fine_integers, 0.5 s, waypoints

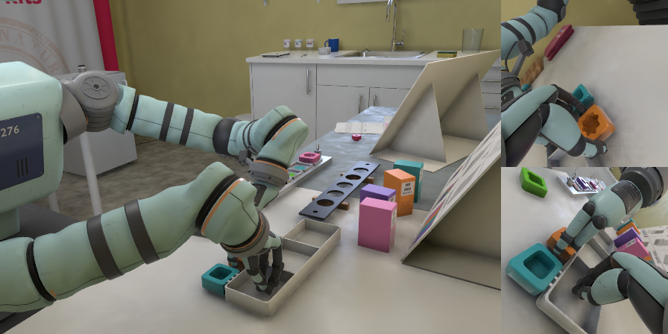R 597 114 14, 0 1 -100, 6 100 1, 0, tips 11 41 102, 18 37 104, 4 40 104. L 537 164 27, 0 0 -100, 3 100 0, 34, tips 13 -7 104, 13 -71 105, 5 -37 62. Base. Camera 873 -328 384, -51 79 -33, 85 53 -5
59738,11410,1423,984,31371,96,0,1135,4135,10208,1763,3745,10374,369,3969,10372,53680,16422,2674,-482,-31380,5,3372,1254,-742,10445,1297,-7056,10524,532,-3692,6222,0,0,0

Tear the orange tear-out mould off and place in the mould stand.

59771,11338,863,982,31388,44,14,1586,6187,9016,1569,2377,9529,422,3249,10004,53766,16421,2535,-469,-31381,-3,1108,1259,-1432,10451,1298,-6360,10526,534,-3692,6232,-2,-18,1
